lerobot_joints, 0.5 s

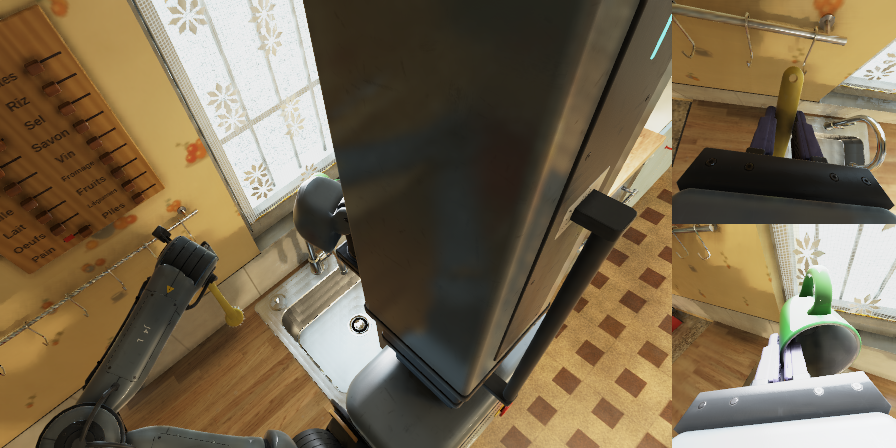R joints 52 58 -31 135 -67 -30 -67, 514 -162 482, 77 44 -47, 50 -87 0, 9. L joints 135 42 -111 113 -69 -5 -23, 575 191 546, 67 -4 -74, -6 -100 0, 24. Torso joints 641. Base. Camera -124 202 1325, 54 -31 -78, -65 -74 -15
{"right_j1.pos": 52.3, "right_j2.pos": 57.6, "right_j3.pos": -31.2, "right_j4.pos": 135.5, "right_j5.pos": -66.7, "right_j6.pos": -30.0, "right_j7.pos": -67.3, "right_grip.pos": 9, "left_j1.pos": 134.6, "left_j2.pos": 41.7, "left_j3.pos": -111.2, "left_j4.pos": 113.1, "left_j5.pos": -68.9, "left_j6.pos": -5.1, "left_j7.pos": -22.6, "left_grip.pos": 26, "t1.pos": 641.5, "forward.pos": 0.0, "left.pos": 0.0, "turn_left.pos": 0.0}

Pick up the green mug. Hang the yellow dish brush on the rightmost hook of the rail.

{"right_j1.pos": 50.5, "right_j2.pos": 56.4, "right_j3.pos": -31.3, "right_j4.pos": 134.4, "right_j5.pos": -63.3, "right_j6.pos": -29.5, "right_j7.pos": -72.6, "right_grip.pos": 0, "left_j1.pos": 133.9, "left_j2.pos": 39.3, "left_j3.pos": -111.1, "left_j4.pos": 109.3, "left_j5.pos": -69.9, "left_j6.pos": -1.6, "left_j7.pos": -23.7, "left_grip.pos": 0, "t1.pos": 641.6, "forward.pos": 0.1, "left.pos": 0.5, "turn_left.pos": 0.0}
